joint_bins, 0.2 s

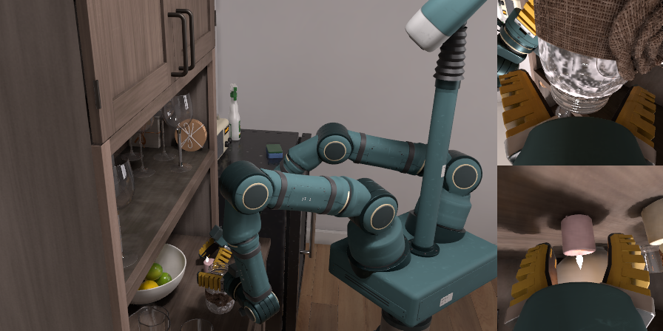R joints -56 87 -18 70 -91 -25 71, 459 411 42, 8 66 -74, -99 12 0, 60. L joints 79 45 -3 130 -81 -92 -14, 307 474 126, 100 0 0, 0 100 0, 87. Torso joints 181. Camera -748 1125 970, 75 -53 -40, -58 -82 0

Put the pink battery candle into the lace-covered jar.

128 128 128 128 128 128 127 173 128 128 128 128 128 128 128 254 128
